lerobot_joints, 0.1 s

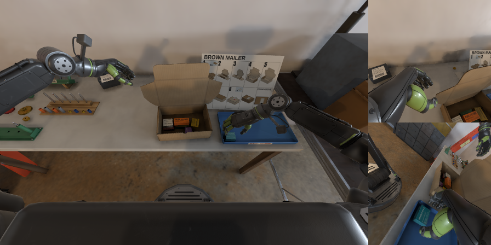R joints 48 63 -61 100 105 -65 -65, 405 -245 769, 0 1 -100, 2 100 1, 62, tips 15 8 124, 21 85 126, 4 85 125, -13 85 122, -27 87 110. L joints 83 67 -79 102 90 -43 53, 549 228 969, 5 -64 -77, -100 -8 0, 33, tips 15 -23 124, 21 -70 126, 4 -70 125, -12 -70 122, -28 -72 109. Torso joints 342. Base. Head 0 55. Camera 94 0 1299, 57 0 -82, 0 -100 0
{"right_j1.pos": 47.9, "right_j2.pos": 63.4, "right_j3.pos": -60.8, "right_j4.pos": 100.4, "right_j5.pos": 104.8, "right_j6.pos": -64.8, "right_j7.pos": -65.1, "right_grip.pos": 65, "right_thumb_x.pos": 14.6, "right_thumb_y.pos": 8.2, "right_thumb_z.pos": 124.4, "right_index_x.pos": 21.0, "right_index_y.pos": 85.2, "right_index_z.pos": 125.5, "right_middle_x.pos": 3.6, "right_middle_y.pos": 85.1, "right_middle_z.pos": 125.3, "right_ring_x.pos": -12.7, "right_ring_y.pos": 85.4, "right_ring_z.pos": 121.7, "right_little_x.pos": -27.2, "right_little_y.pos": 87.4, "right_little_z.pos": 109.6, "left_j1.pos": 83.1, "left_j2.pos": 67.3, "left_j3.pos": -79.3, "left_j4.pos": 102.2, "left_j5.pos": 89.5, "left_j6.pos": -42.6, "left_j7.pos": 52.8, "left_grip.pos": 34, "left_thumb_x.pos": 15.0, "left_thumb_y.pos": -22.8, "left_thumb_z.pos": 124.4, "left_index_x.pos": 21.0, "left_index_y.pos": -70.3, "left_index_z.pos": 125.5, "left_middle_x.pos": 4.1, "left_middle_y.pos": -70.4, "left_middle_z.pos": 124.9, "left_ring_x.pos": -12.1, "left_ring_y.pos": -70.2, "left_ring_z.pos": 121.7, "left_little_x.pos": -27.6, "left_little_y.pos": -72.5, "left_little_z.pos": 109.4, "t1.pos": 341.6, "forward.pos": 0.0, "left.pos": 0.0, "turn_left.pos": 0.0, "pan.pos": 0.1, "tilt.pos": 55.0}

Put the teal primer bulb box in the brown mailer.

{"right_j1.pos": 46.4, "right_j2.pos": 62.3, "right_j3.pos": -61.4, "right_j4.pos": 98.8, "right_j5.pos": 103.6, "right_j6.pos": -63.5, "right_j7.pos": -66.4, "right_grip.pos": 65, "right_thumb_x.pos": 14.7, "right_thumb_y.pos": 8.0, "right_thumb_z.pos": 124.4, "right_index_x.pos": 21.0, "right_index_y.pos": 85.0, "right_index_z.pos": 125.5, "right_middle_x.pos": 3.6, "right_middle_y.pos": 86.0, "right_middle_z.pos": 125.3, "right_ring_x.pos": -12.7, "right_ring_y.pos": 85.6, "right_ring_z.pos": 121.7, "right_little_x.pos": -27.2, "right_little_y.pos": 87.3, "right_little_z.pos": 109.7, "left_j1.pos": 83.1, "left_j2.pos": 67.3, "left_j3.pos": -79.3, "left_j4.pos": 102.2, "left_j5.pos": 89.5, "left_j6.pos": -42.6, "left_j7.pos": 52.9, "left_grip.pos": 34, "left_thumb_x.pos": 15.5, "left_thumb_y.pos": -22.4, "left_thumb_z.pos": 123.8, "left_index_x.pos": 21.0, "left_index_y.pos": -70.2, "left_index_z.pos": 125.6, "left_middle_x.pos": 4.1, "left_middle_y.pos": -70.3, "left_middle_z.pos": 124.9, "left_ring_x.pos": -12.1, "left_ring_y.pos": -69.7, "left_ring_z.pos": 121.2, "left_little_x.pos": -27.7, "left_little_y.pos": -72.6, "left_little_z.pos": 109.4, "t1.pos": 341.7, "forward.pos": 0.0, "left.pos": 0.0, "turn_left.pos": 0.0, "pan.pos": 0.0, "tilt.pos": 55.0}
